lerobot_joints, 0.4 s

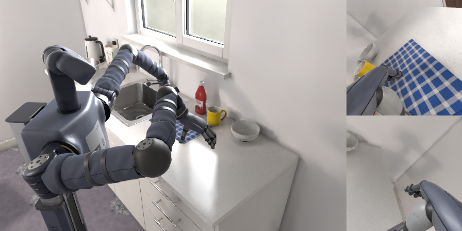R joints 109 9 -89 103 -107 92 -86, 481 71 1175, 0 0 -100, 100 0 0, 96, tips 15 -12 123, 21 106 124, 4 106 125, -13 107 122, -28 104 102. L joints -18 112 -50 68 14 65 52, 306 651 968, 2 -1 -100, -67 74 -2, 96, tips 15 12 123, 21 -105 125, 4 -106 125, -13 -107 122, -28 -104 102. Torso joints 755. Camera 498 -744 1789, -11 85 -52, 99 11 -3
{"right_j1.pos": 109.4, "right_j2.pos": 8.6, "right_j3.pos": -89.0, "right_j4.pos": 102.8, "right_j5.pos": -107.3, "right_j6.pos": 92.3, "right_j7.pos": -86.2, "right_grip.pos": 100, "right_thumb_x.pos": 14.9, "right_thumb_y.pos": -11.9, "right_thumb_z.pos": 123.1, "right_index_x.pos": 21.1, "right_index_y.pos": 105.6, "right_index_z.pos": 124.2, "right_middle_x.pos": 3.9, "right_middle_y.pos": 106.2, "right_middle_z.pos": 125.3, "right_ring_x.pos": -12.6, "right_ring_y.pos": 106.7, "right_ring_z.pos": 121.6, "right_little_x.pos": -28.2, "right_little_y.pos": 104.3, "right_little_z.pos": 102.2, "left_j1.pos": -17.6, "left_j2.pos": 112.3, "left_j3.pos": -49.8, "left_j4.pos": 68.4, "left_j5.pos": 14.5, "left_j6.pos": 64.6, "left_j7.pos": 52.1, "left_grip.pos": 100, "left_thumb_x.pos": 14.6, "left_thumb_y.pos": 12.0, "left_thumb_z.pos": 123.1, "left_index_x.pos": 21.0, "left_index_y.pos": -104.5, "left_index_z.pos": 124.6, "left_middle_x.pos": 4.1, "left_middle_y.pos": -106.5, "left_middle_z.pos": 125.1, "left_ring_x.pos": -12.5, "left_ring_y.pos": -106.8, "left_ring_z.pos": 121.9, "left_little_x.pos": -27.9, "left_little_y.pos": -104.3, "left_little_z.pos": 102.3, "t1.pos": 755.5}

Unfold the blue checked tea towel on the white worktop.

{"right_j1.pos": 109.4, "right_j2.pos": 8.7, "right_j3.pos": -89.0, "right_j4.pos": 102.9, "right_j5.pos": -107.3, "right_j6.pos": 92.2, "right_j7.pos": -86.2, "right_grip.pos": 100, "right_thumb_x.pos": 14.9, "right_thumb_y.pos": -11.9, "right_thumb_z.pos": 123.1, "right_index_x.pos": 21.1, "right_index_y.pos": 105.6, "right_index_z.pos": 124.2, "right_middle_x.pos": 3.9, "right_middle_y.pos": 106.2, "right_middle_z.pos": 125.3, "right_ring_x.pos": -12.6, "right_ring_y.pos": 106.7, "right_ring_z.pos": 121.6, "right_little_x.pos": -28.2, "right_little_y.pos": 104.3, "right_little_z.pos": 102.2, "left_j1.pos": -16.1, "left_j2.pos": 109.8, "left_j3.pos": -54.8, "left_j4.pos": 62.8, "left_j5.pos": 16.0, "left_j6.pos": 68.3, "left_j7.pos": 50.9, "left_grip.pos": 100, "left_thumb_x.pos": 14.7, "left_thumb_y.pos": 11.4, "left_thumb_z.pos": 123.3, "left_index_x.pos": 21.1, "left_index_y.pos": -106.0, "left_index_z.pos": 123.9, "left_middle_x.pos": 3.8, "left_middle_y.pos": -106.4, "left_middle_z.pos": 125.5, "left_ring_x.pos": -12.5, "left_ring_y.pos": -106.0, "left_ring_z.pos": 121.9, "left_little_x.pos": -27.9, "left_little_y.pos": -104.4, "left_little_z.pos": 102.3, "t1.pos": 755.5}
